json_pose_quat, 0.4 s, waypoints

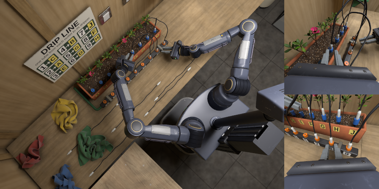R 565 -132 73, 78 37 -51, 43 -90 1, 17. L 678 79 144, 36 -78 -52, -91 -42 -1, 17. Base. Camera 275 393 1307, 14 -15 -98, -72 -69 0
{"right": {"position": [0.565, -0.132, 0.073], "rotation": [0.106, -0.847, -0.191, -0.485], "gripper": 0.017}, "left": {"position": [0.678, 0.079, 0.144], "rotation": [0.262, 0.733, -0.470, 0.416], "gripper": 0.017}, "base": [0.000, 0.000, 0.000]}

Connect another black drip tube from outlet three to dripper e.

{"right": {"position": [0.505, -0.151, 0.097], "rotation": [0.026, -0.873, -0.357, -0.330]}, "left": {"position": [0.609, 0.150, 0.171], "rotation": [0.165, 0.765, -0.554, 0.284]}}
